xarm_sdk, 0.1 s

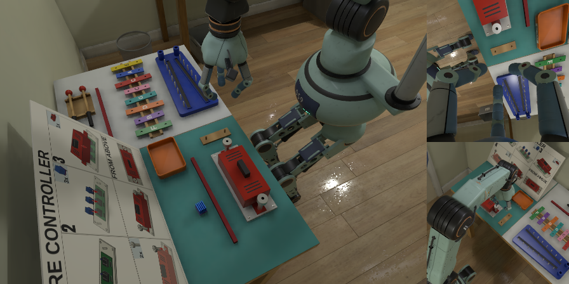R 401 120 992, 0 0 -100, 74 -67 0, 39, tips 0 -28 146, 24 14 147, -24 14 147. Camera 573 555 1420, -19 -56 -81, -94 33 -1
arm.set_servo_cartesian([401.1, 120.1, 991.7, -179.9, 0.1, 47.6])
arm.set_gripper_position(235)
arm.move_thumb(0.0, -27.6, 146.4)
arm.move_index(23.8, 14.1, 146.5)
arm.move_middle(-23.8, 14.1, 146.5)

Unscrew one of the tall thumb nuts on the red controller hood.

arm.set_servo_cartesian([401.6, 125.2, 984.7, -179.9, 0.1, 38.1])
arm.set_gripper_position(237)
arm.move_thumb(0.0, -27.8, 146.4)
arm.move_index(24.1, 14.3, 146.6)
arm.move_middle(-24.1, 14.3, 146.6)
